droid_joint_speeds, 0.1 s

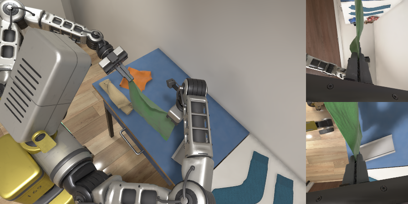R joints 145 48 -127 100 -53 90 -49, 410 -246 1107, 0 5 -100, 100 -1 0, 2. L joints 126 44 -125 111 15 33 68, 411 -1 1120, 0 -96 -28, 95 -8 30, 2. Torso joints 369. Base. Camera 46 -361 1789, 45 28 -85, 67 -73 11

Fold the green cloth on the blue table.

[0.00, 0.00, 0.00, 0.00, 0.00, 0.00, 0.00, 0.99, 0.00, 0.00, 0.00, 0.00, 0.00, 0.00, 0.00, 0.97, 0.000, 0.000, 0.000, 0.00]
